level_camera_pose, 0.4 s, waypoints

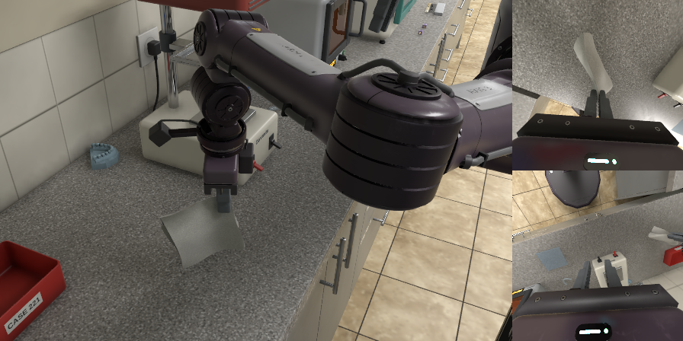R 235 304 924, -24 97 -8, -56 -21 -80, 26. L -42 497 627, 0 99 14, 0 -14 99, 4. Camera 647, 1 57 82, 100 -2 0
R559576481476597492444479420026 L489624407500599514500486599004

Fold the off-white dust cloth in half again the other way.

L490618408521594526482477596003
